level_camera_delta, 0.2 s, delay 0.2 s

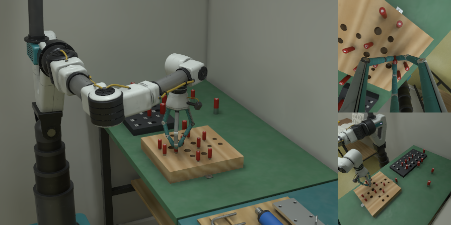R 25 883 1730, -2 100 -1, -90 -2 -42, 8, tips 0 -9 198, 9 6 199, -11 6 199. Base. Camera 1819, 0 40 92, 100 0 0

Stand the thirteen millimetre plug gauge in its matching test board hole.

R500501500500500500504t500497500i502501500m498501500 B500500500
